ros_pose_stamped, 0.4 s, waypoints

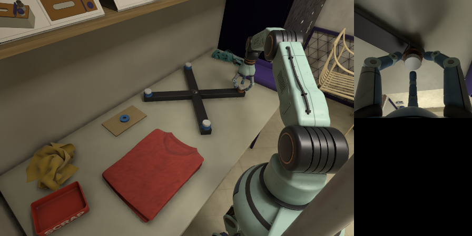R 384 -554 67, 0 1 -100, -66 -75 -1, 54, tips 0 -35 147, 30 17 147, -30 17 147. Base. Camera 65 472 761, 44 -57 -70, -77 -64 4
pose: {position: {x: 0.3841, y: -0.5542, z: 0.0673}, orientation: {x: -0.935, y: 0.354, z: 0.000, w: 0.003}}
gripper: {position: 0.0537}
thumb: {thumb_x: 0.0000, thumb_y: -0.0349, thumb_z: 0.1468}
index: {index_x: 0.0302, index_y: 0.0171, index_z: 0.1467}
middle: {middle_x: -0.0303, middle_y: 0.0174, middle_z: 0.1467}
base: {forward: 0.0000, left: 0.0000, turn_left: 0.000}

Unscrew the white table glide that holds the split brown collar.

pose: {position: {x: 0.3837, y: -0.5543, z: 0.0674}, orientation: {x: -0.686, y: 0.728, z: 0.002, w: 0.003}}
gripper: {position: 0.0543}
index: {index_x: 0.0303, index_y: 0.0172, index_z: 0.1466}
middle: {middle_x: -0.0304, middle_y: 0.0172, middle_z: 0.1467}
base: {forward: 0.0000, left: -0.0002, turn_left: 0.000}
